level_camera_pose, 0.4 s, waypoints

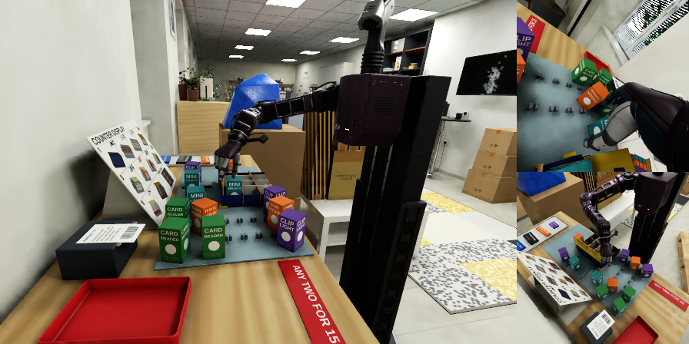R -86 253 728, -12 99 -11, -41 -15 -90, 42, tips 13 1 105, 13 76 105, 5 36 62, -9 34 55, -18 33 49. Base. Camera 386, 1 30 95, 100 -4 0
R479563432488599489459485410042t500500500i500500500m500500500r500500500l500500500 B500500500

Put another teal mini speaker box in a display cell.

R470563428502598479430486430043m500500499
